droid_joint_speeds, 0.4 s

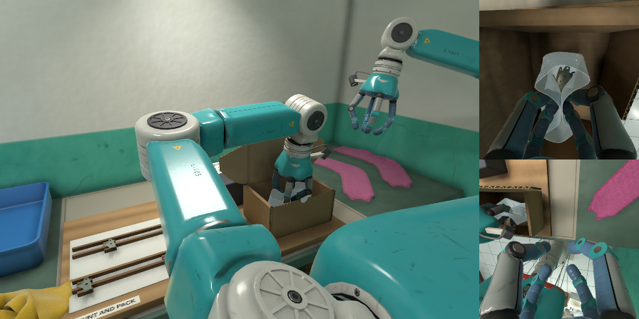R joints 111 55 -72 78 -58 97 -3, 504 -156 227, -5 26 -96, -57 -80 -19, 34, tips 0 -24 123, 23 0 123, 0 24 123, -24 0 123. L joints 102 35 -73 91 -89 92 -46, 492 49 73, 17 3 -99, -55 -83 -12, 8, tips 0 13 121, 5 0 121, 0 -8 122, -9 0 122. Torso joints 295. Base. Camera -68 334 415, 89 -26 -37, -28 -96 0

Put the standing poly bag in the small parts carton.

[0.00, 0.00, 0.00, 0.00, 0.00, 0.00, 0.00, 0.73, 0.000, 0.000, 0.000, 0.000, 0.000, 0.000, 0.000, 0.000, 0.000, 0.000, 0.000, 0.000, 0.00, 0.00, 0.00, 0.00, 0.00, 0.00, 0.00, 0.51, 0.000, 0.080, 0.012, 0.109, 0.000, 0.020, 0.000, -0.111, 0.019, -0.110, 0.000, 0.021, 0.000, 0.000, 0.000, 0.000]
